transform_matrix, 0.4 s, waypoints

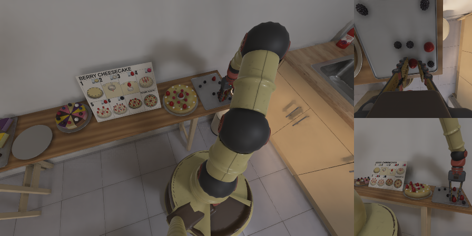R 426 -431 35, 0 0 -100, -31 -95 0, 29. Base. Camera 34 153 865, 43 -24 -87, -49 -87 0
matrix: 0.949 -0.315 0.004 0.426 -0.315 -0.949 0.002 -0.431 0.003 -0.003 -1.000 0.035; gripper: 0.029
base: 0.000 0.000 0.000

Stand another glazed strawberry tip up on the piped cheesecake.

matrix: 0.960 -0.282 0.002 0.425 -0.282 -0.960 0.004 -0.430 0.000 -0.005 -1.000 0.061; gripper: 0.024
